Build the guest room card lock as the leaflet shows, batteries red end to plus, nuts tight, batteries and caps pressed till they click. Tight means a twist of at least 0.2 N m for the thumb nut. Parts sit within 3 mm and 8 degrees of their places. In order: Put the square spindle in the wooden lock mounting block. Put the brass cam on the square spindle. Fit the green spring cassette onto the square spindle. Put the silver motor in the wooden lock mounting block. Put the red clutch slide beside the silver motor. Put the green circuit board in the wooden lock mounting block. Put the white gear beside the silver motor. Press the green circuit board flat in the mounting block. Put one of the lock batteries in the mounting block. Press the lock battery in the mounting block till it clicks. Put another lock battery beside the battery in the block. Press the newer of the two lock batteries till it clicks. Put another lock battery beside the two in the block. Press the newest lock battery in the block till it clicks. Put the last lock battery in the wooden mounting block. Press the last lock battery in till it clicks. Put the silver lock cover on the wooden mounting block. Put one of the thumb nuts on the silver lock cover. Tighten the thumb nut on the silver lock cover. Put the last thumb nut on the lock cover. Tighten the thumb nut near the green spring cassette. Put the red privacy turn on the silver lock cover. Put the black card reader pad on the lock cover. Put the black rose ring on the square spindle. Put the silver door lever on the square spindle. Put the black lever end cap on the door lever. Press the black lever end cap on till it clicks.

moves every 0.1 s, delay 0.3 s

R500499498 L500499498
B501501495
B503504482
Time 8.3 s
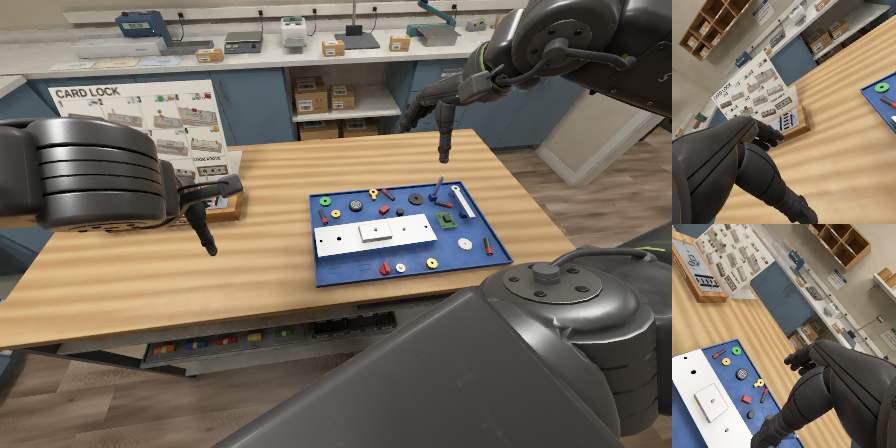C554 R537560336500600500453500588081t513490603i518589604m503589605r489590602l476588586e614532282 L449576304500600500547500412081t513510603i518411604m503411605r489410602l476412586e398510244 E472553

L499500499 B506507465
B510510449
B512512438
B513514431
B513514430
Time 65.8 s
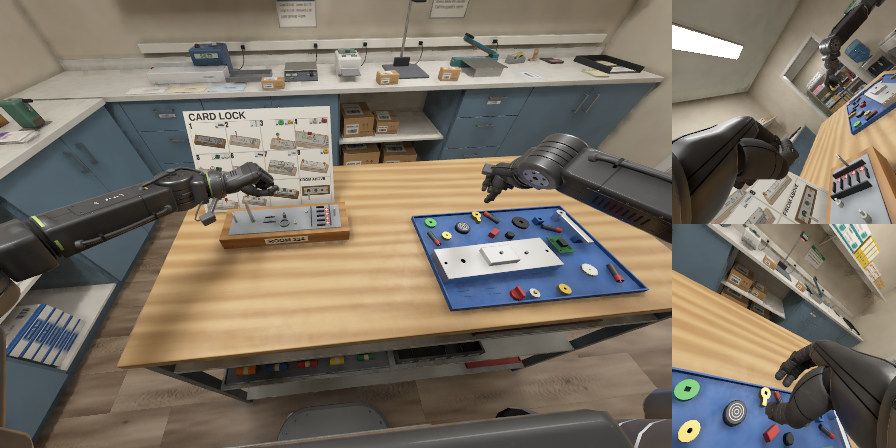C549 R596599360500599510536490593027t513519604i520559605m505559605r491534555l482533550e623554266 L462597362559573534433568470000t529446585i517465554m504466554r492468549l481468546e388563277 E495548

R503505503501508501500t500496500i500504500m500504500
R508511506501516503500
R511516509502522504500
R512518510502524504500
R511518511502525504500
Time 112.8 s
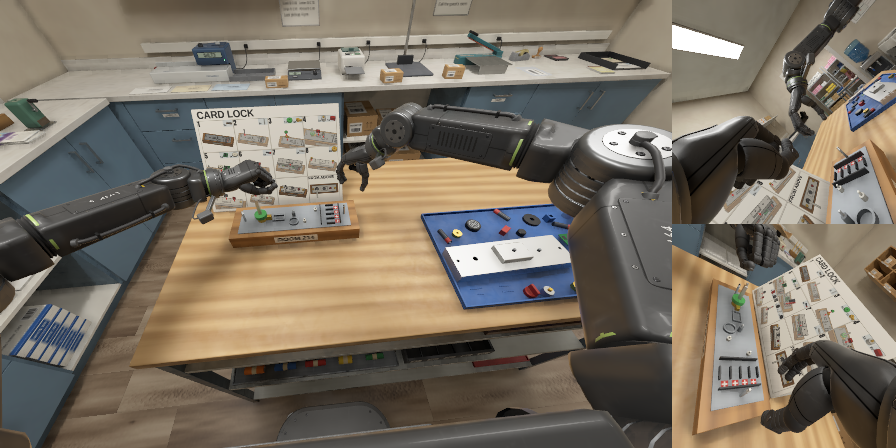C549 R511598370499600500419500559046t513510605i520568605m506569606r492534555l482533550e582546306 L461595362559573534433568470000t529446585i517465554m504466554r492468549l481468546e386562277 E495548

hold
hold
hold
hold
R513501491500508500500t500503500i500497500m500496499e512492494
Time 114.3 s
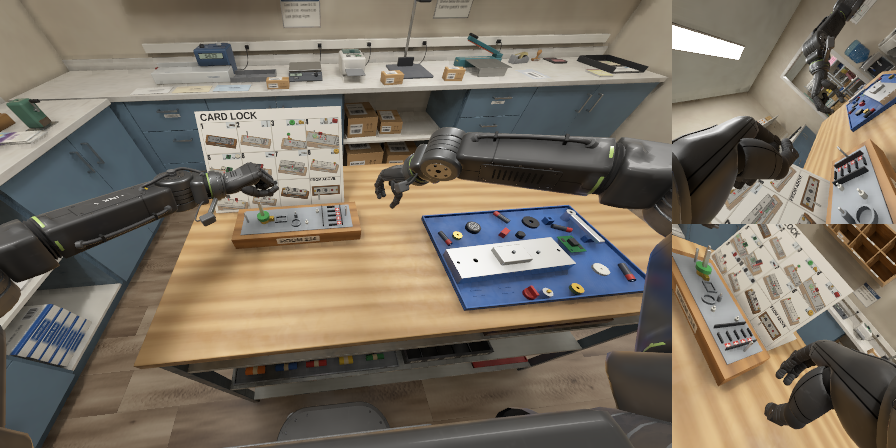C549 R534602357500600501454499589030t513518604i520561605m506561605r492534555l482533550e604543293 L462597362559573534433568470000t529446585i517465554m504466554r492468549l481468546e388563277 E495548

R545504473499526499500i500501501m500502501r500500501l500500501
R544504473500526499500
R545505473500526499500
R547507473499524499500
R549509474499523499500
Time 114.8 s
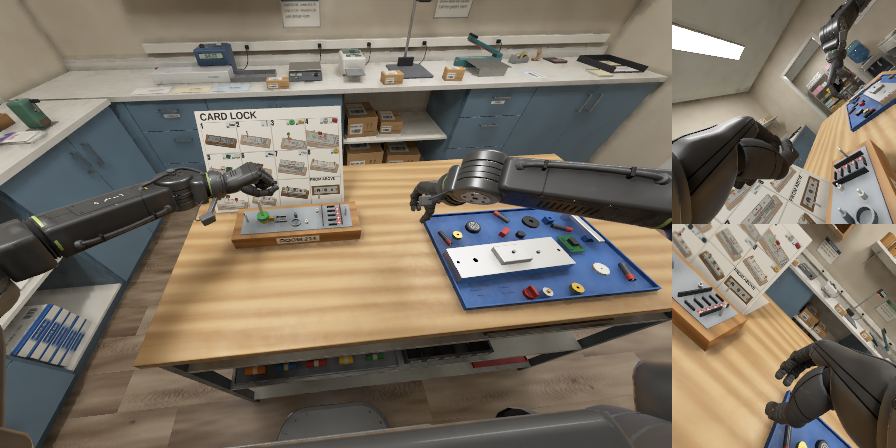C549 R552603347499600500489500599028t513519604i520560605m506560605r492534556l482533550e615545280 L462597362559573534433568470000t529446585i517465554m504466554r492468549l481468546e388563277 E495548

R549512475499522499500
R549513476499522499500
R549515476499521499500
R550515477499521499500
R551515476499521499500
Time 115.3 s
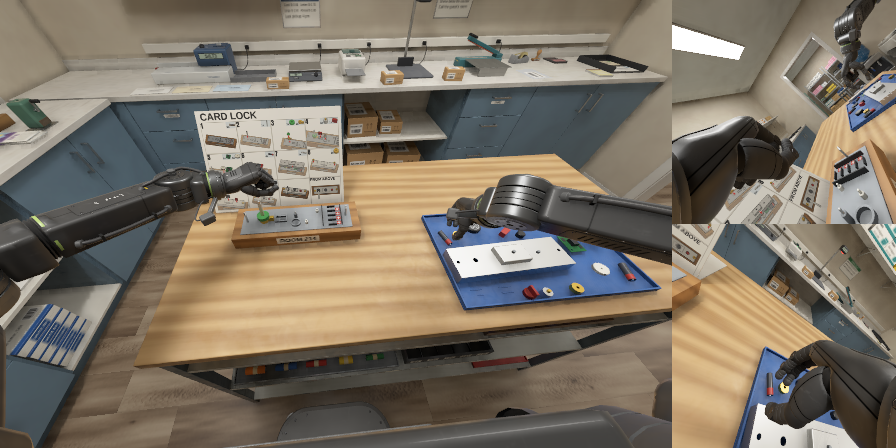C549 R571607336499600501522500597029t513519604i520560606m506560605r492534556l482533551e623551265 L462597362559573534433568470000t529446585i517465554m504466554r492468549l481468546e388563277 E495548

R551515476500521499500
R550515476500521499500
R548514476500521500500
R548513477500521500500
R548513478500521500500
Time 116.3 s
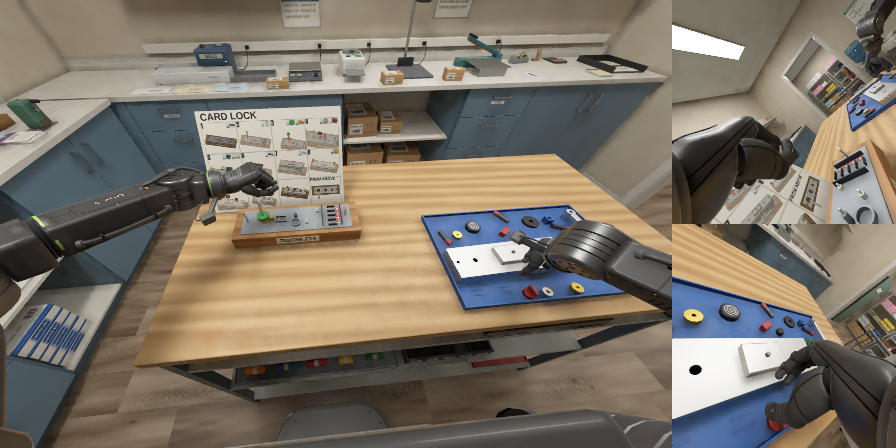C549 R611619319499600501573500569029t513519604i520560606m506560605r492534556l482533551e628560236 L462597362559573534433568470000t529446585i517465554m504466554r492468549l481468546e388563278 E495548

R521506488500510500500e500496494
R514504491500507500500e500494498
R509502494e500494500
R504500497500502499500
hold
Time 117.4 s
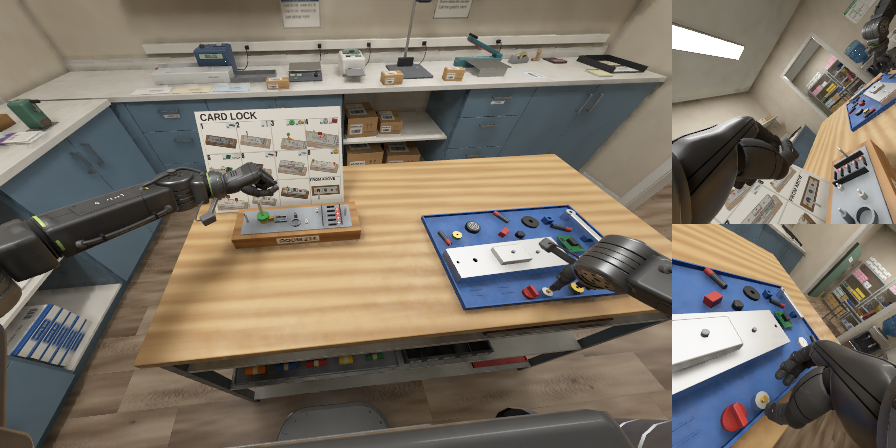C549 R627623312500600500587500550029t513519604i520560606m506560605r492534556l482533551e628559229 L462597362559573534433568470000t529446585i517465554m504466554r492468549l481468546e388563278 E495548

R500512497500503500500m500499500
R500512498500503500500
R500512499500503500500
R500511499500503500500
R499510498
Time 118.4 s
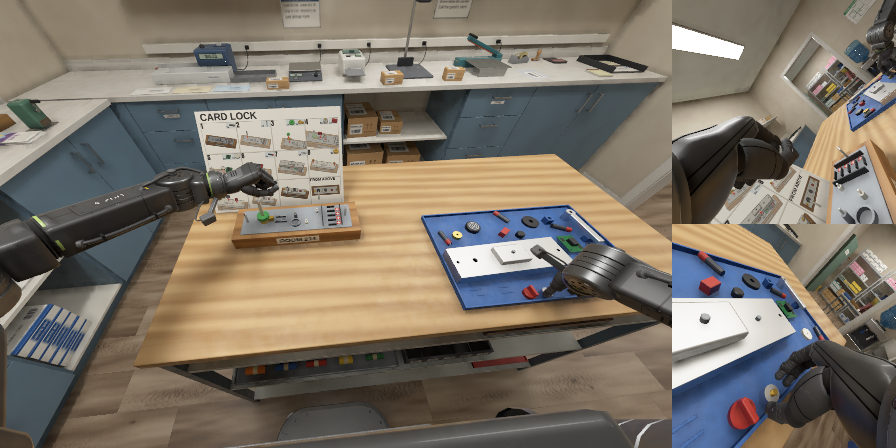C549 R627630311500600500589500546027t513520604i520559606m506559605r492534556l482533551e628558233 L462597362559573534433568470000t529446585i517465554m504466554r492468549l481468546e388563278 E495548

R499504499
hold
hold
hold
R501503500
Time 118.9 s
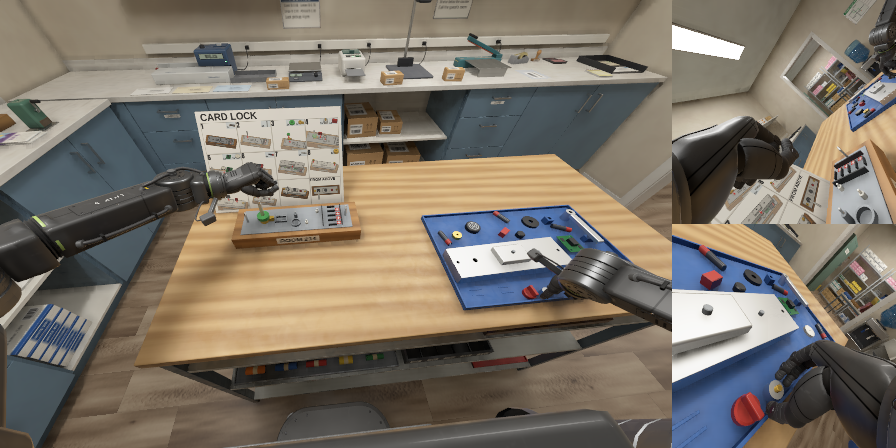C549 R627633311500600500589500545026t512520604i520559606m506559605r492534556l482533551e629558234 L462597362559573534433568470000t529446585i517465554m504466554r492468549l481468546e388564278 E495548

R501503502
R501503503t501498501
R501503503
R501504502
hold
R501505500t505500501
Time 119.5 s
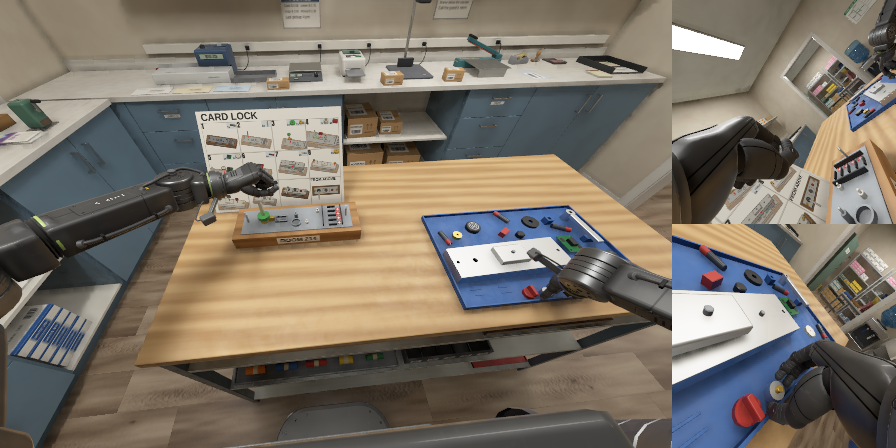C549 R627633312499600500589501545027t511520604i520559606m506559605r492534556l482533551e629558235 L462597362559573534433568470000t529446585i517465554m504466554r492468549l481468546e388564278 E495548

Rt505501501
R501506500t506501501
Rt507501501
hold
R502506500t508501501
Rt509501501
Rt510502500
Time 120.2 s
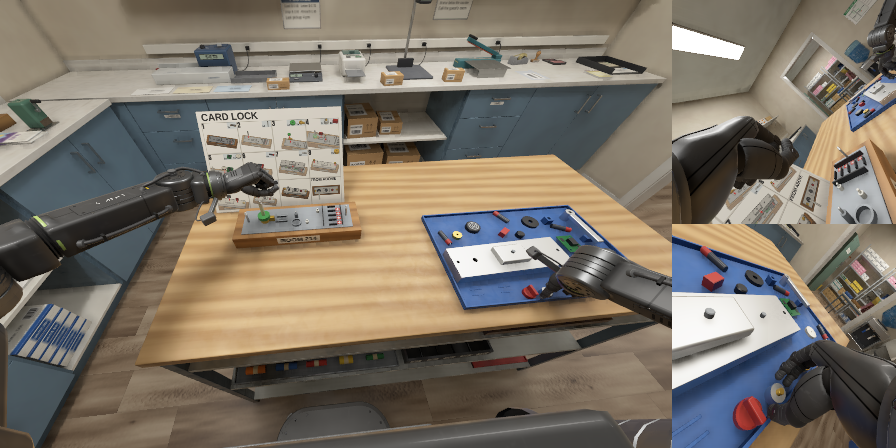C549 R628633313499600499589501546027t509519605i520559606m506559605r492534556l482533551e629558236 L462597363559573534433568470000t529446585i517465554m504466554r492468549l481468546e389564279 E495548

R502505500501502500500i500499500m500499500
R502504499501504499500t510503500
R502502499501506499500t509503500
R501497500501506499500t499501500
R499494499500507500500t494499500
R498493498500507500500
R498496499500506500500
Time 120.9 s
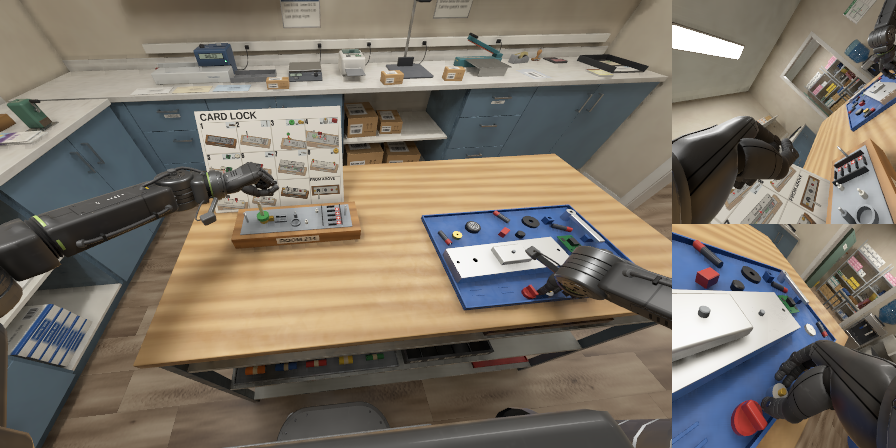C549 R628634312499600500591501542024t519521605i520558606m506558605r492534556l482533551e628558236 L462597362559573534433568470000t529446585i517465554m504466554r492468549l481468546e388563278 E495548

R499499500
R500502500
R500503499
R500503499
R500503499
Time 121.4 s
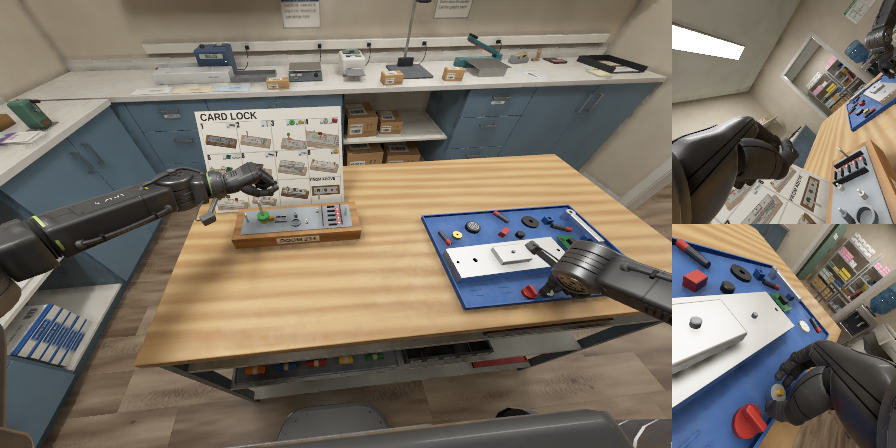C549 R628633312499600500594501535025t513520605i520558606m506558605r492534556l482533551e629558238 L462597362559573534433568470000t529446585i517465554m504466554r492468549l481468546e388563278 E495548

R499503499
hold
hold
hold
hold
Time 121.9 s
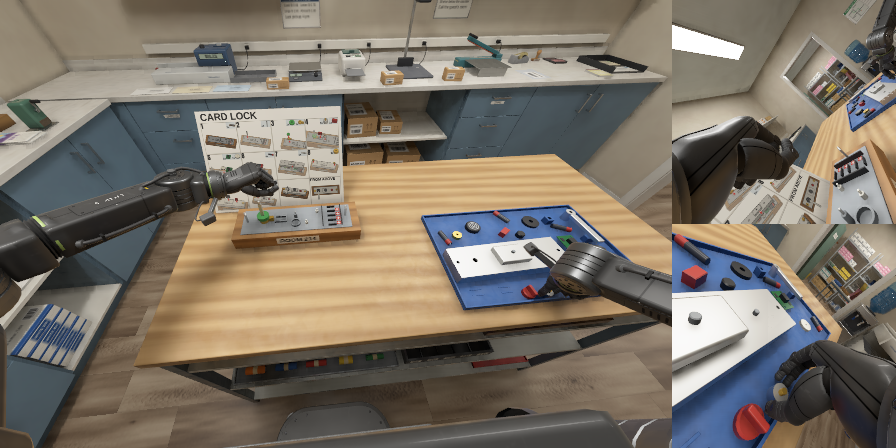C549 R628634312499600500594501535025t513520605i520558606m506558605r492534556l482533551e629558238 L462597362559573534433568470000t529446585i517465554m504466554r492468549l481468546e388563278 E495548

hold
R500497498
R500496498
hold
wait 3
Rt499506500i500494500m500495500
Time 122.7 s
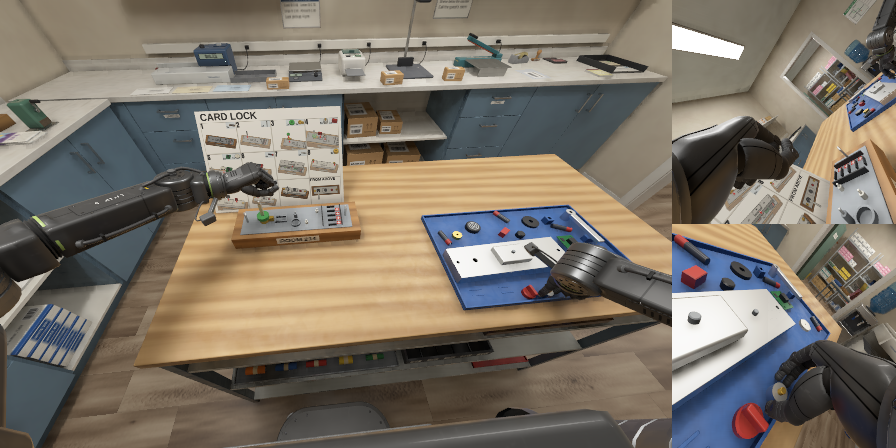C549 R628634312499600500594501535025t513520605i520558606m506558605r492534556l482533551e629558238 L462597362559573534433568470000t529446585i517465554m504466554r492468549l481468546e388563278 E495548

hold
Rt500506500i500493500m500494500
Rt500501500m500499500
Rt500507498i499497499m500497499l500500499
Rt501512497i499496498m499495498r500500498l500500498
Rt501515495i499494497m499494497l501500498
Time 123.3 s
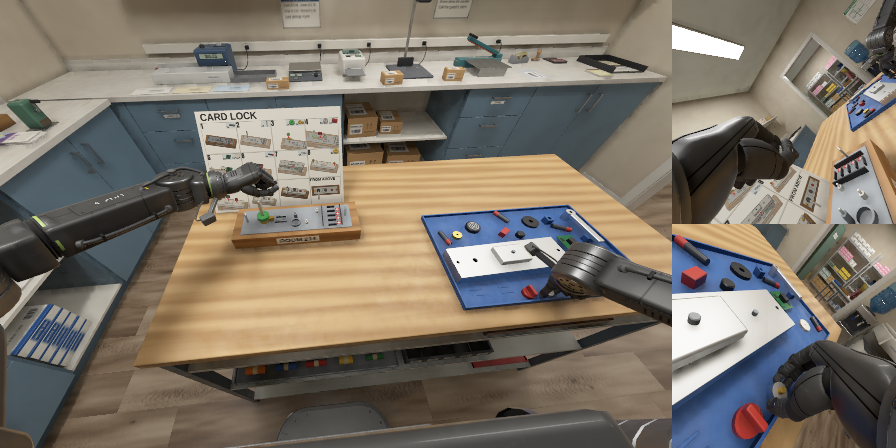C549 R628633312499600500594501535017t513524605i520553606m506554606r492534556l482533551e629558238 L462597362559573534433568470000t529446585i517465554m504466554r492468549l481468546e388563278 E495548

Rr500500497l501500498
Rt501514496i499492498m500493497l501500498
Rr500500498l500500498
Rr500500498l500500498
hold
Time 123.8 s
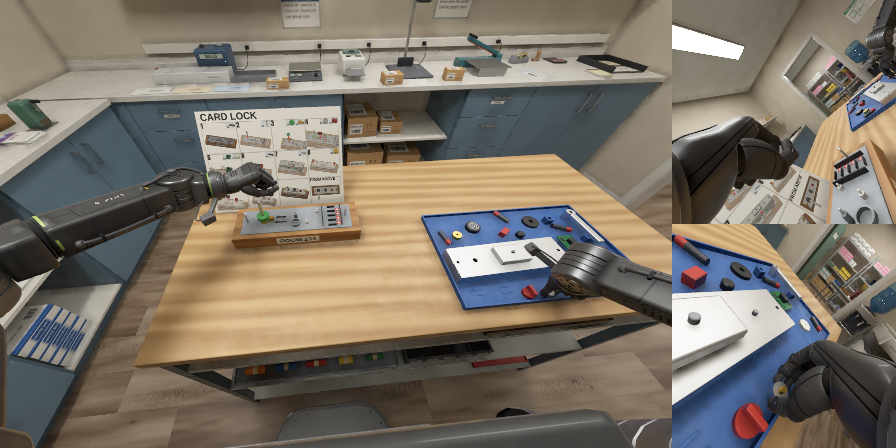C549 R628634312499600500594501535015t513526605i520553605m505554605r492534553l483533548e629558238 L462597362559573534433568470000t529446585i517465554m504466554r492468549l481468546e388563278 E495548

R499498499r500500498l500500498
hold
Rr500500498l500501498
R499499499
hold
Rr500501499l500501499
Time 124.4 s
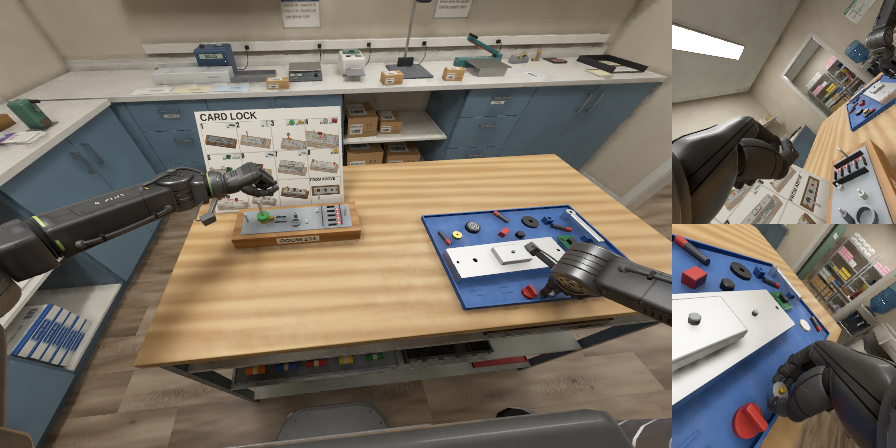C549 R628633312499600500594501535015t513525605i520552606m505554605r492534550l482533545e629558238 L462597362559573534433568470000t529446585i517465554m504466554r492468549l481468546e388563278 E495548

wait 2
R499495499
R499492499r499501499
R499488499
R500487498
R500486499
R500487499
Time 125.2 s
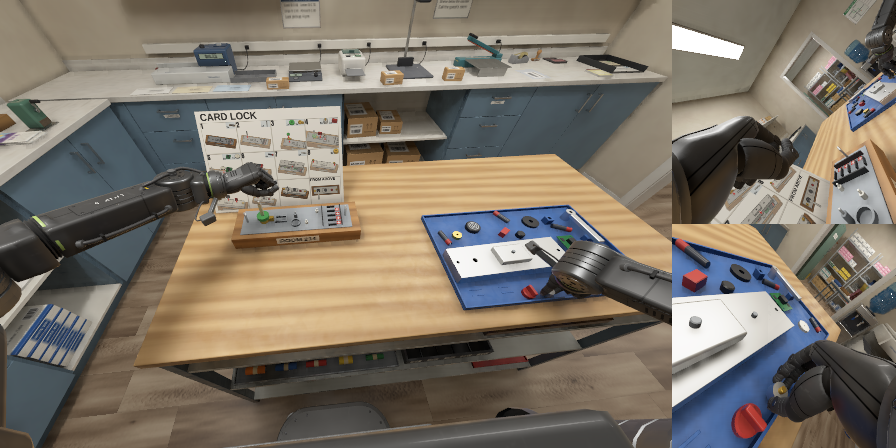C549 R627632312499600500594501535015t513525605i520552606m505554605r492535548l482535543e629558237 L462597362559573534433568470000t529446585i517465554m504466554r492468549l481468546e388563278 E495548

R500491499
hold
hold
hold
R496486503500493500500
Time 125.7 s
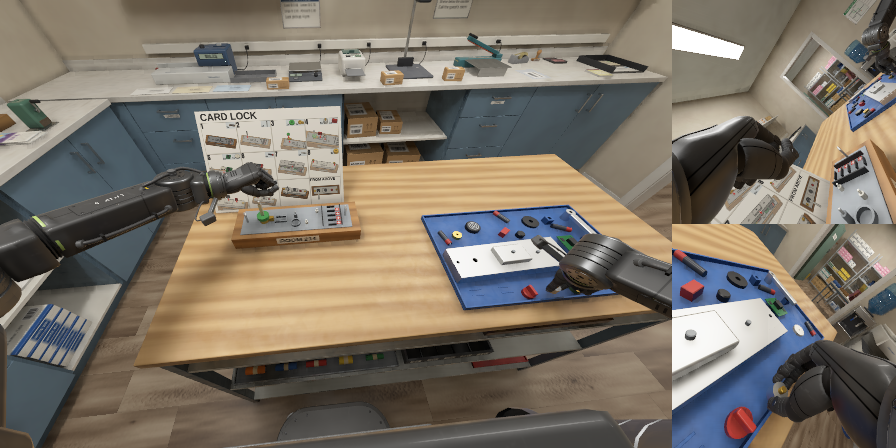C549 R628627312499600500594501535015t513525605i520552606m505554605r491535547l482535543e629558235 L462597362559573534433568470000t529446585i517465554m504466554r492468549l481468546e388563278 E495548

R493472507500486500500
R491461510501480499500
R489460511501478499500
R481470514501477499500
R470482517500476500500
R462492519500476500500
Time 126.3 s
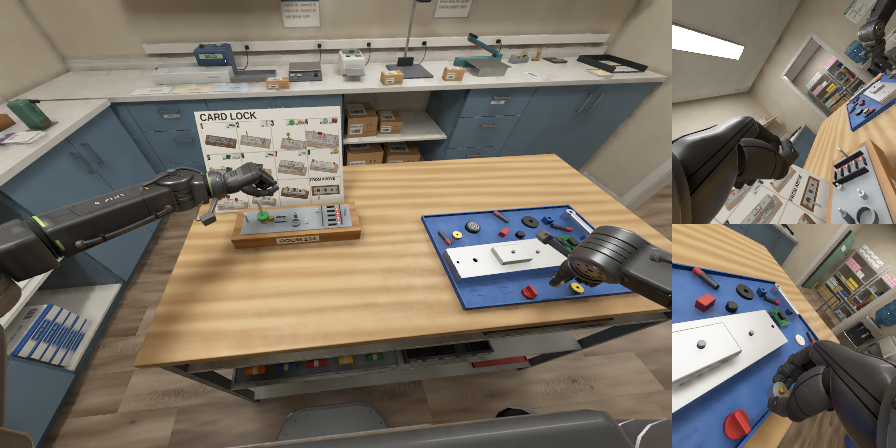C549 R626621314499600500589501545015t513525605i520552606m505554605r491535547l482535543e628558233 L462597362559573534433568470000t529446585i517465554m504466554r492468549l481468546e388563278 E495548

R458497519500476500500
R457498519500476501500
R457499518500476501500
R457498518500476501500
R457498518501476500500
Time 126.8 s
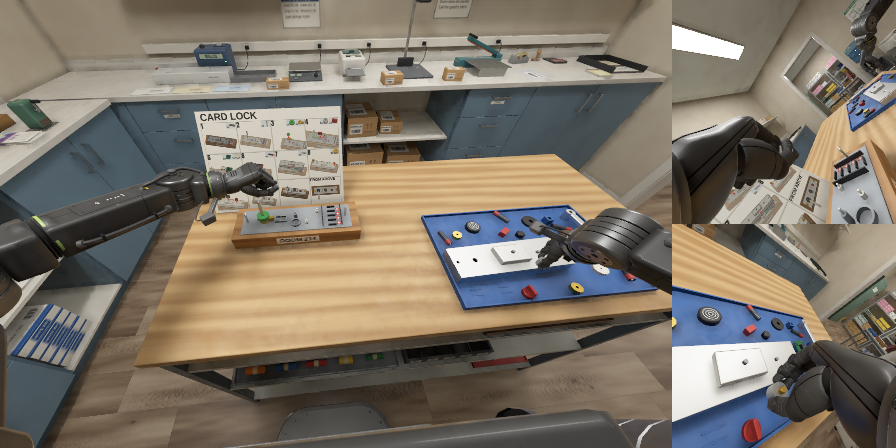C549 R615613321500600500570500572015t513525605i520552606m505554605r491535547l482535543e628557235 L462597362559573534433568470000t529446585i517465554m504466554r492468549l481468546e388563278 E495548

R457498518501476500500
R458498517501476500500
R458498517500476501500
R457498517500476501500
R457498518500476501500
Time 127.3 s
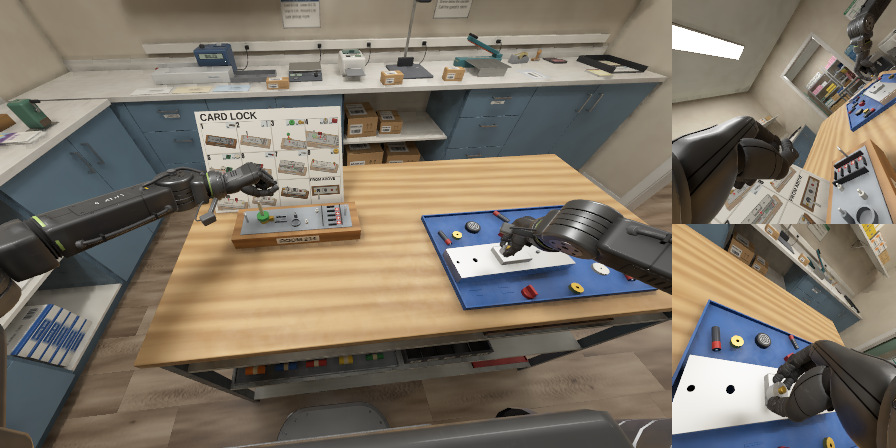C549 R598613329500600500542500591015t513525605i520552606m505554605r491535547l482535543e628556244 L462597362559573534433568470000t529446585i517465554m504466554r492468549l481468546e388563278 E495548

R456497519500476500500
R457497518500476500500
R457497517501476500500
R458498515501476501500
R459498515501476501500e488496532
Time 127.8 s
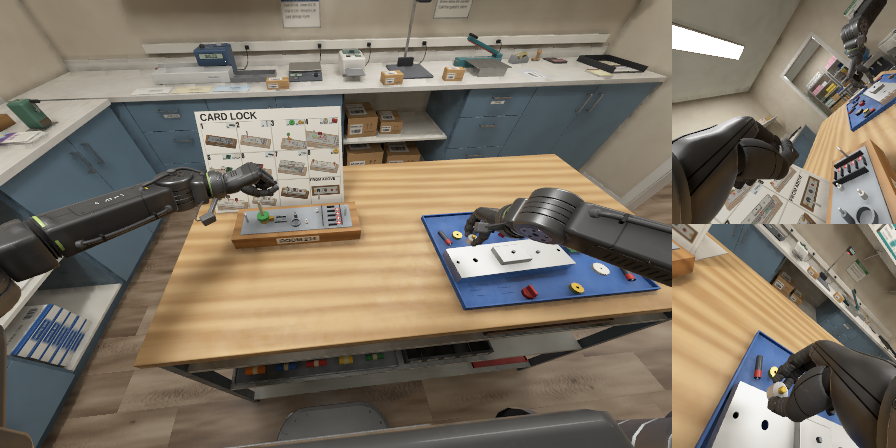C549 R582612336500600500512500599015t513525605i520552606m505554605r491535547l482535543e626556256 L462597362559573534433568470000t529446585i517465554m504466554r492468549l481468546e388563278 E495548

R459498515500476501500
R458498516500476500500
R458498516500477500500
R458498517501477501500
R460497516501476501500e480497534
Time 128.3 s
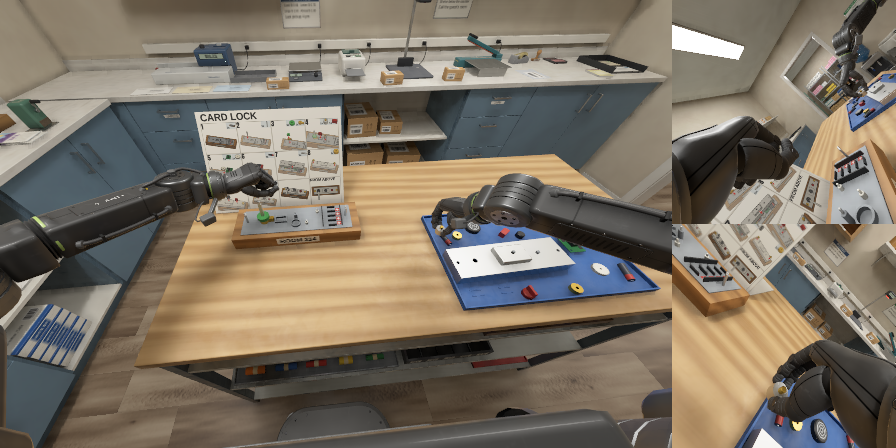C549 R565612343500600500478500598015t513525605i520552606m505554605r491535547l482535543e622556268 L462597362559573534433568470000t529446585i517465554m504466554r492468549l481468546e388563277 E495548

R460497516501476501500e477496533 Le501501502
R460498516501476500500
R459499516501476500500
R459499516500476500500
R458499517500476501500
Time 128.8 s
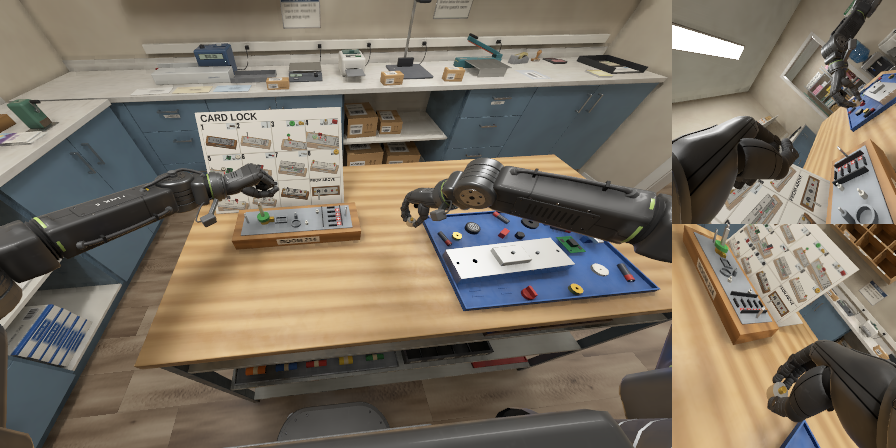C549 R547612351500600499444500583015t513525605i520552606m505554605r491535547l482535543e615555282 L462598362559573534433568470000t529446585i517465554m504466554r492468549l481468546e388564277 E495548

R458499518500477501500
R459499518501477501500t502514496i498492497m500494498r500501499
R464498516501479500500
R469498513501482500500
R476497509501486500500
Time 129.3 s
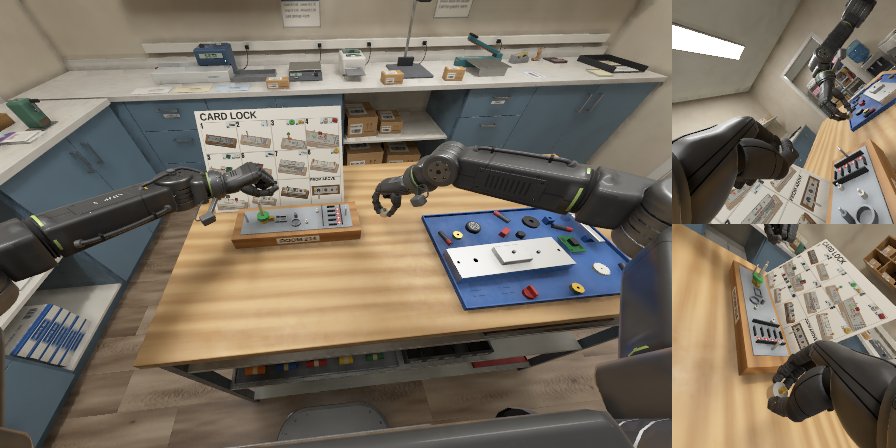C549 R530611358500600499420501560015t513525605i520552606m505554605r491535547l482535543e603555295 L462597362559573534433568470000t529446585i517465554m504466554r492468549l481468546e388563277 E495548

R481498506501489501500
R487499503500493501500
R491499501500495500500
Re493497504
R499499499501499500500t501510497i499494498m500496498
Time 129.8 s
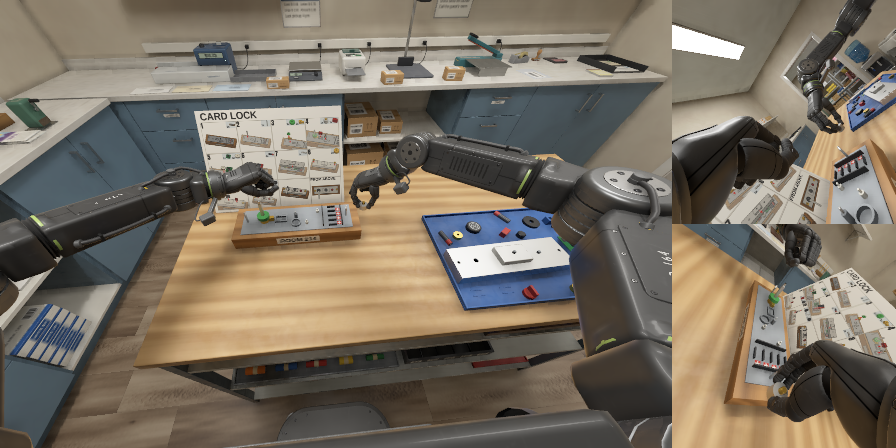C549 R518611364500600499408500539015t513525605i520552605m505554605r491536547l482535543e591558303 L462597362559573534433568470000t529446585i517465554m504466554r492468549l481468546e388563277 E495548

hold
hold
R500499499500500500500m500496499
hold
hold
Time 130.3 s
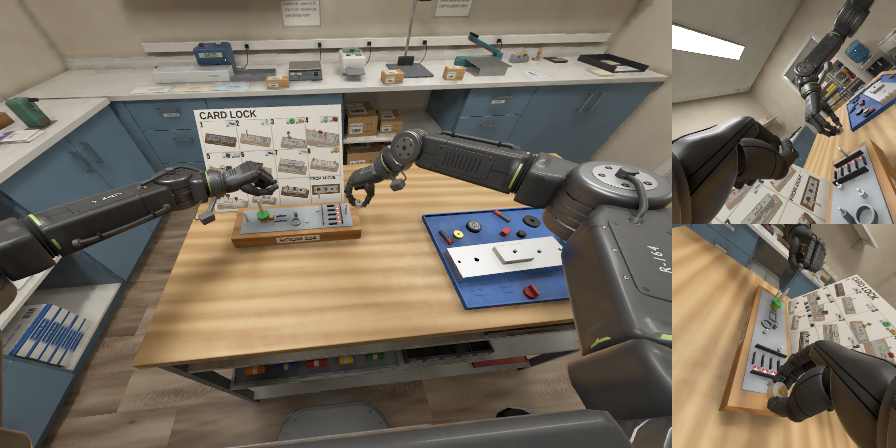C549 R516610364500600500406500534015t513525605i520552605m505554605r491536547l482535543e589557305 L462596362559573534433568470000t529446585i517465554m504466554r492468549l481468546e388562277 E495548

hold
B500503500
R501499498 B500513500
B500527500
B500540500
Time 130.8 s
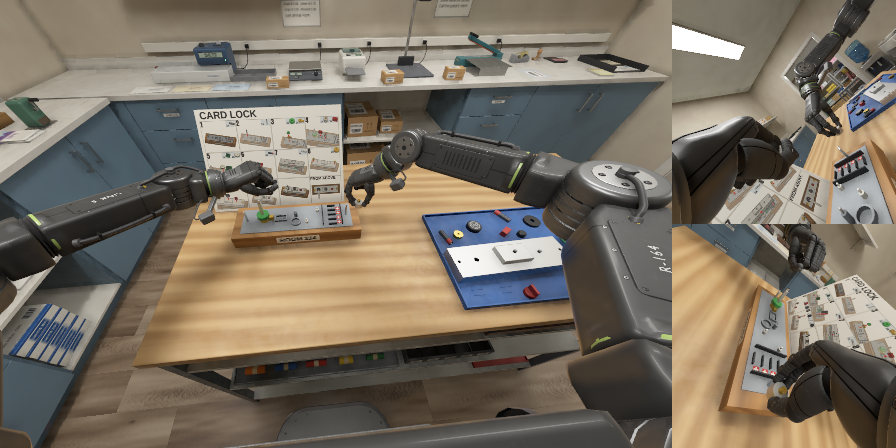C549 R516610365500600499406500534015t513525605i520552605m505554605r491536547l482535543e589556305 L462596362559573534433568470000t529446585i517465554m504466554r492468549l481468546e388562277 E495548

B500550501
B500557501
B500560501
B500558500
B499552500
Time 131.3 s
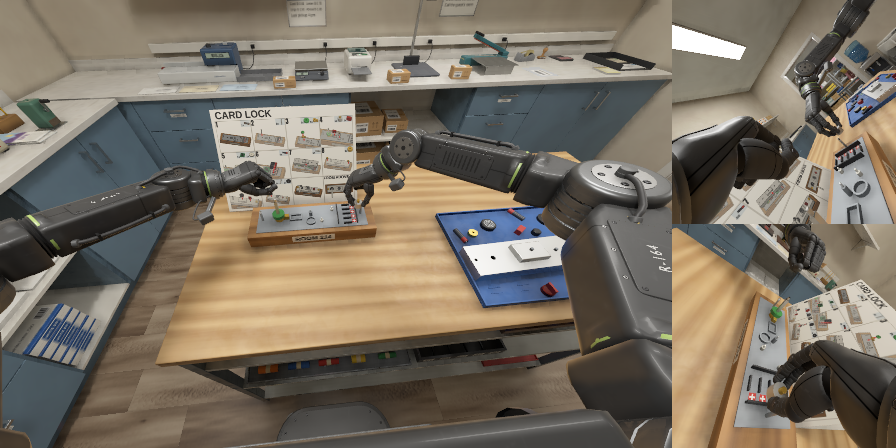C549 R515610364500600499406500534015t513525605i520552605m505554605r491536547l482535543e587556305 L461596362559573534433568470000t529446585i517465554m504466554r492468549l481468546e387562277 E495548

B499543501
B500531501
B501517500
hold
hold
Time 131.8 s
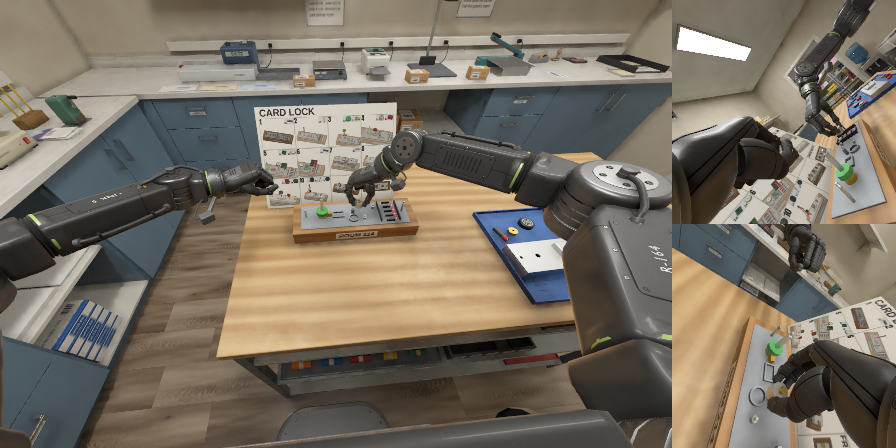C549 R516610364500600499406500534015t513525605i520552605m505554605r491536547l482535543e590556305 L462596362560573534433568470000t529446585i517465554m504466554r492468549l481468546e389562277 E495548

hold
hold
hold
hold
hold
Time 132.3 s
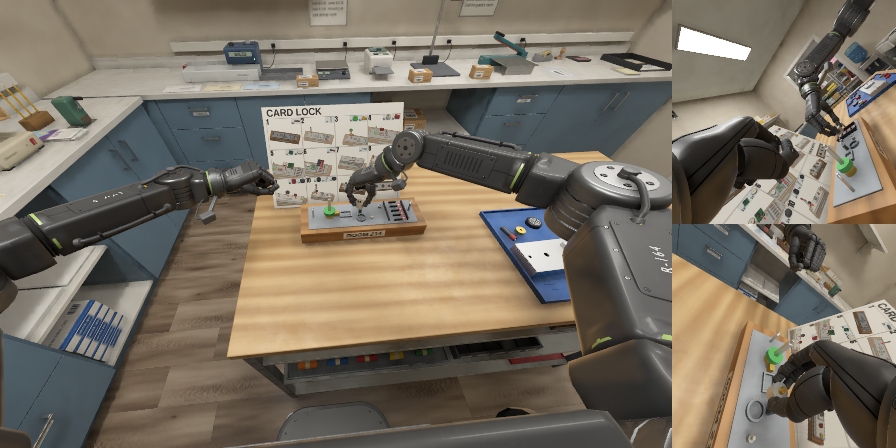C549 R516610364500600499406500535015t513525605i520552605m505554605r491536547l482535543e588557304 L462596362559573534433568470000t529446585i517465554m504466554r492468549l481468546e387562277 E495548

hold
hold
hold
hold
R502504499
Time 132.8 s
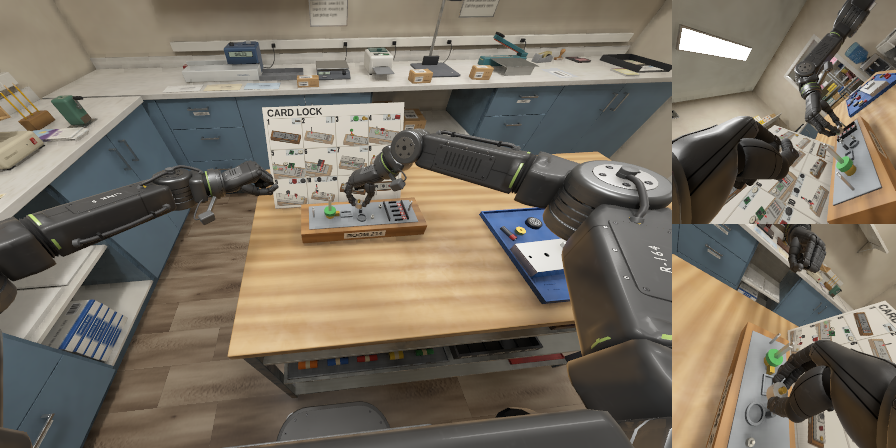C549 R516610364500600499406500534015t513525605i520552605m505554605r491536547l482535543e589556305 L462596362559573534433568470000t529446585i517465554m504466554r492468549l481468546e388562277 E495548

R504509499501500500500
R506513499
R507514499502500501500
R507514499t500510497m500495498r500500501
R507513499
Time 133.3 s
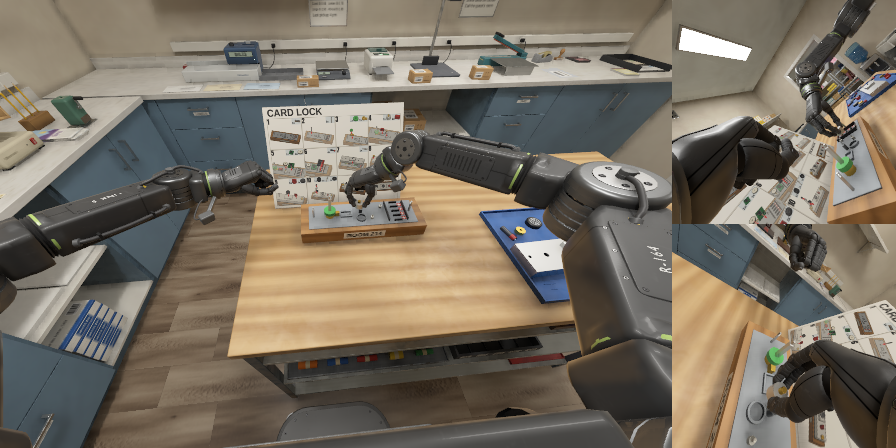C549 R516611364500600500406500534015t513525605i520552605m505554605r491536547l482535543e589557305 L462596362559573534433568470000t529446585i517465554m504466554r492468549l481468546e388562277 E495548

R505511499501500500500
R503509499
R501507499
R500506499
R500506499
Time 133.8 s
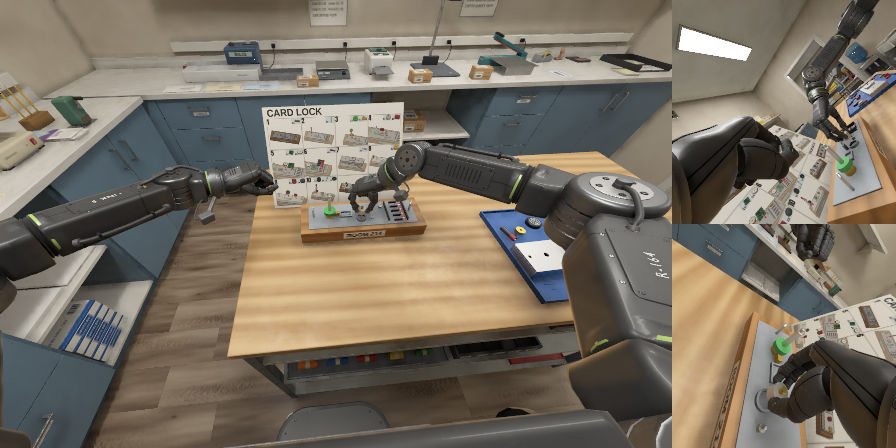C549 R519617365499600501406499534015t512525605i520552605m505554605r491536548l482535543e591560303 L462596362559573534433568470000t529446585i517465554m504466554r492468549l481468546e388562277 E495548

R500506499
R500505499
hold
hold
hold
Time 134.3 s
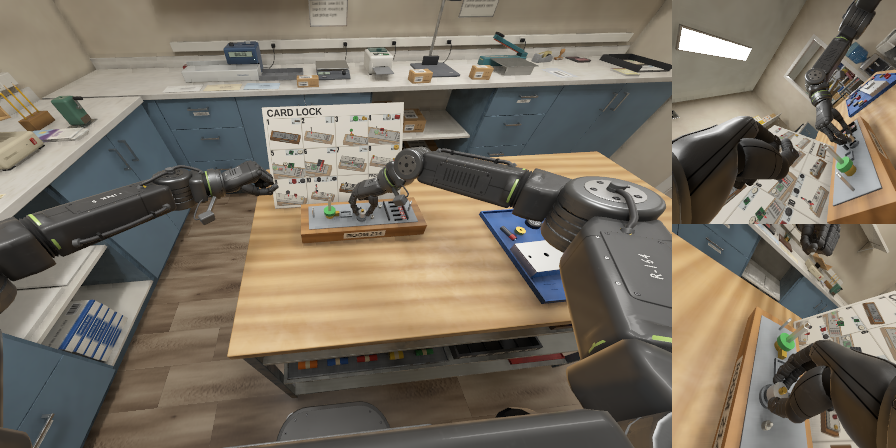C549 R519620365499600502406499534015t512525605i520552605m505554605r491536548l482535543e590562303 L462596362559573534433568470000t529446585i517465554m504466554r492468549l481468546e388562277 E495548

R500500499
hold
R499501499
R500501499
R500502498
R501502499
R501502499
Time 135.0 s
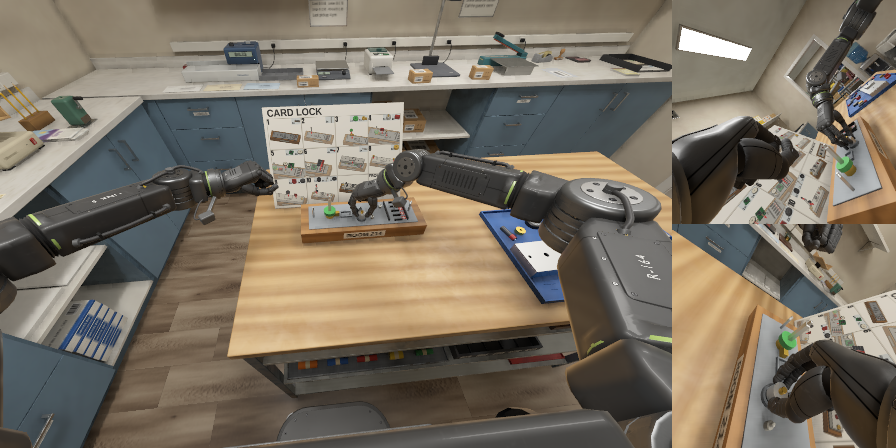C549 R519621365499600502406499534015t512525605i520552605m505554605r491536548l482535543e590563304 L462596362559573534433568470000t529446585i517465554m504466554r492468549l481468546e388562277 E495548

R501502499
hold
hold
hold
hold
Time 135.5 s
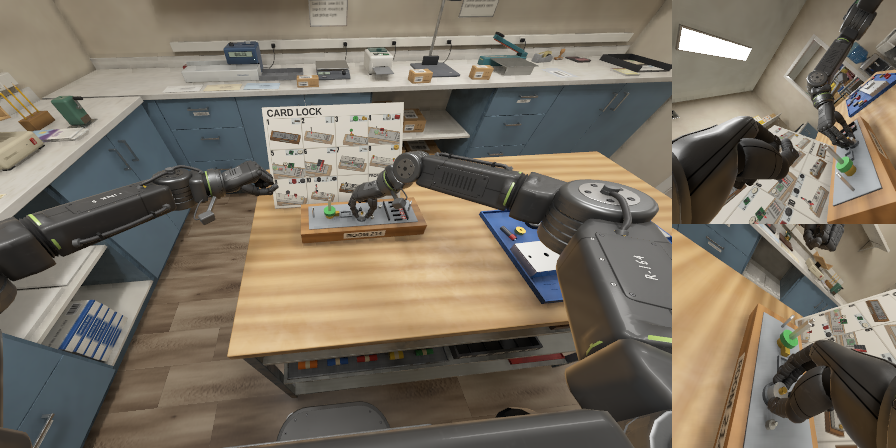C549 R519622365499600502406499534015t512525605i520552605m505554605r491536548l482535543e590563304 L462596362559573534433568470000t529446585i517465554m504466554r492468549l481468546e388562277 E495548

hold
Rt501508498i499496499m500496499
Rt500503500i500499500m500499500
Rt500499500i500501500m500501500
Rt500499500i500501500m500501500
Rt500498500i500502500m500502500
Rt500498500i500502500m500502500
Rt500497500i500503500m500503500
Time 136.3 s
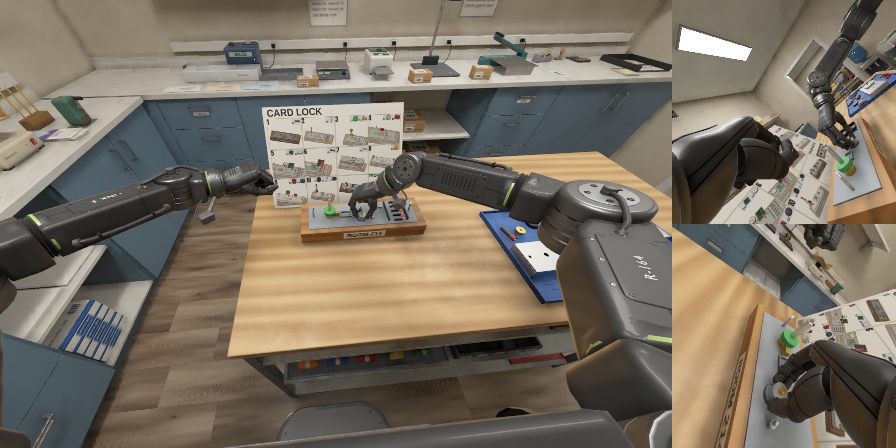C549 R519622365499600502406499534017t512524605i520553606m505555606r491536548l482535543e590563303 L462596362559573534433568470000t529446585i517465554m504466554r492468549l481468546e388562277 E495548

Ri500503500r500499502l500499502
Rm500501500r500498503l500498504
Rt501500500r500497504l500499503
Rr500499505
Rl500500501
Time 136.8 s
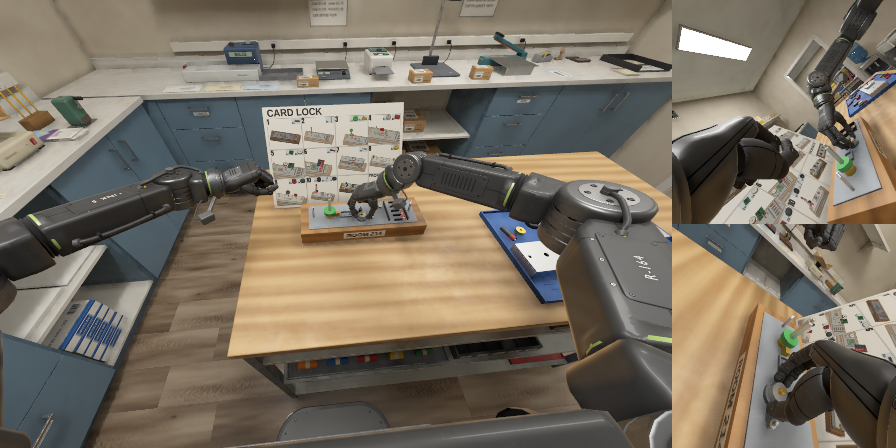C549 R519622365499600502406499534024t512521605i520556606m505558606r491536548l482535543e590563304 L462596362559573534433568470000t529446585i517465554m504466554r492468549l481468546e388562277 E495548

Rr500501503l500500501
Rl500500501
Rr500500501l501500501
Rl501500501
Rl500500501
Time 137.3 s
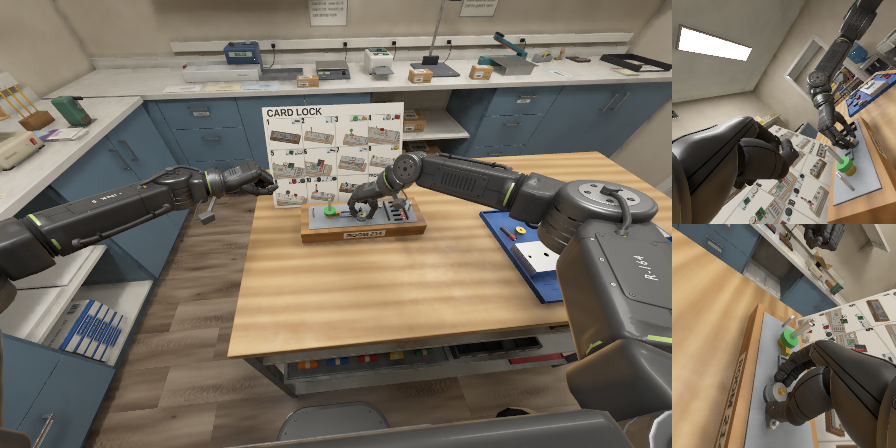C549 R519622365499600502406499534025t513520605i520557606m505558606r492534555l482533547e590563304 L462596362559573534433568470000t529446585i517465554m504466554r492468549l481468546e388562277 E495548

R500495498l500500501
R500488498l500500501
R500481498l500500501
R500477499l500500501e500488501
R507476499500504500500
R520476498499510500500
R530477497499515500500
R534479496499517500500
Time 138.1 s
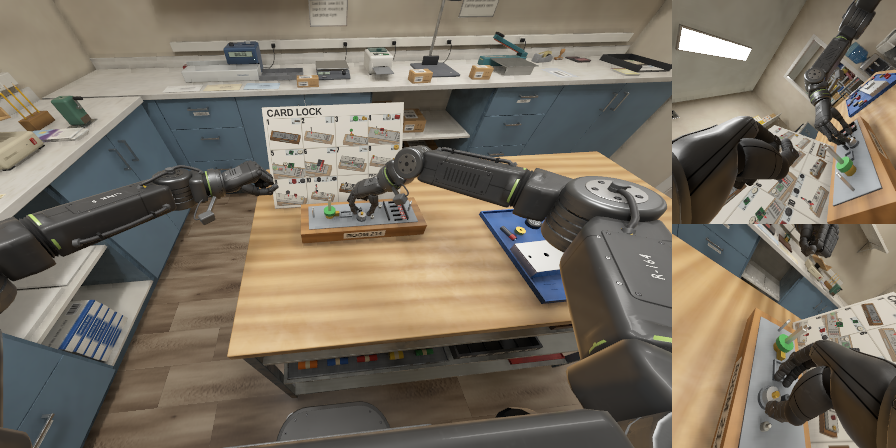C549 R519617365499600502406499534025t513520605i520557606m505558606r492534555l482533549e591561303 L462596362559573534433568470000t529446585i517465554m504466554r492468549l481468546e388562277 E495548

R530482496499515500500
R524486497499512500500
R517489498499508500500
R512492498499505500500
hold
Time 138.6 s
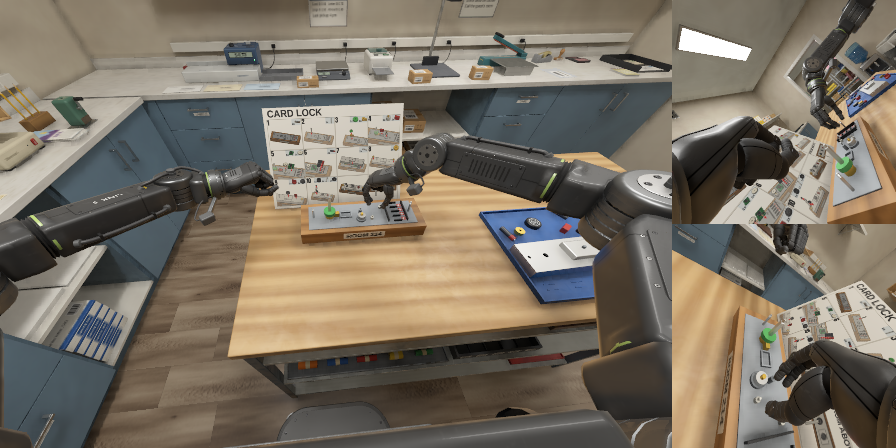C549 R529609364500600501414499551025t513520605i520557606m505558606r492534555l482533550e599556298 L462596362559573534433568470000t529446585i517465554m504466554r492468549l481468546e388563277 E495548

R504497498
R501499499500501500500
R501499499
hold
hold
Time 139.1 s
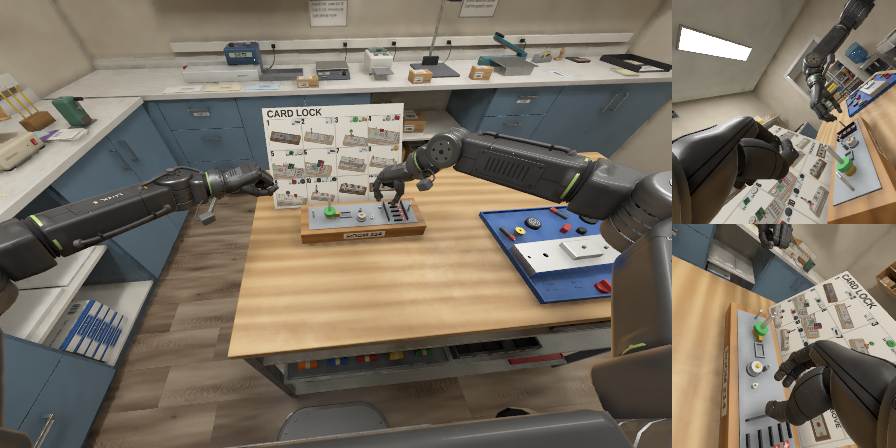C549 R534606364499600500418500557025t513520605i520557606m505558606r492534555l482533550e602554295 L462596362559573534433568470000t529446585i517465554m504466554r492468549l481468546e388563277 E495548

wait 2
B500497500
B500490500
B500479500
R503500499 B501467501
B501456501
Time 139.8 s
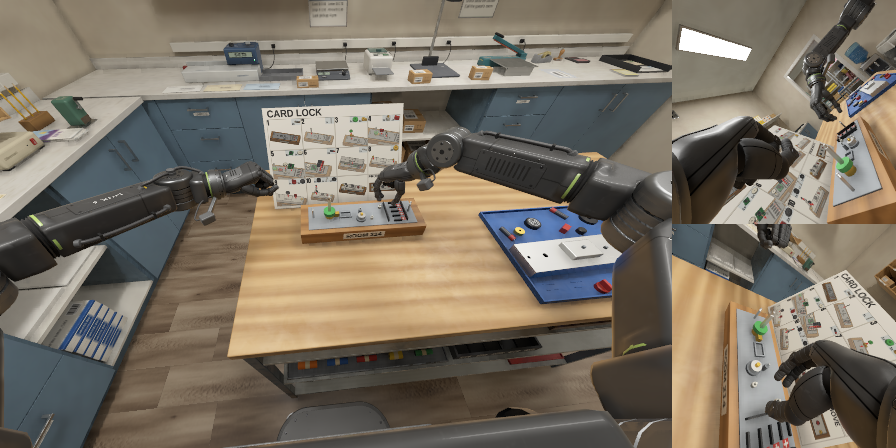C549 R534606364500600500418500558025t513520605i520557606m505558606r492534555l482533550e602554295 L462596362559573534433568470000t529446585i517465554m504466554r492468549l481468546e388563277 E495548

B501447501
B500440501
B501436501
B501433501
B501433501
